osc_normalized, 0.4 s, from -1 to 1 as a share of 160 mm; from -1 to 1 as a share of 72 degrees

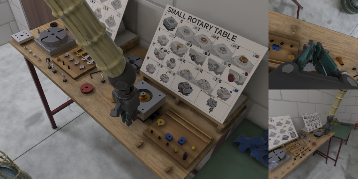R 597 -569 930, 12 -1 -99, 8 100 0, 11. Base. Camera 181 -946 1650, 53 45 -71, 65 -76 0

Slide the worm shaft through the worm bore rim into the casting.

[0.017, 0.000, -0.002, 0.000, 0.000, 0.000, 1.00, 0.000, 0.000, 0.000]
